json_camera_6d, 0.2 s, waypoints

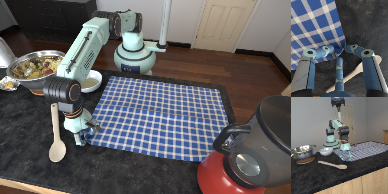R -248 158 597, -4 71 71, -84 36 -41, 33, tips 0 -25 147, 21 12 146, -21 12 146. Camera 570, 3 -69 -72
{"arm": {"position": [-0.248, 0.158, 0.597], "rotation": [0.546, 0.606, -0.578, -0.837, 0.363, -0.410], "gripper": 0.033, "thumb": [0.000, -0.025, 0.147], "index": [0.021, 0.012, 0.146], "middle": [-0.021, 0.012, 0.146]}}

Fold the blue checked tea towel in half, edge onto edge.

{"arm": {"position": [-0.248, 0.158, 0.596], "rotation": [0.546, 0.606, -0.578, -0.837, 0.363, -0.410], "gripper": 0.033, "thumb": [0.000, -0.024, 0.147], "index": [0.021, 0.012, 0.146], "middle": [-0.021, 0.012, 0.146]}}
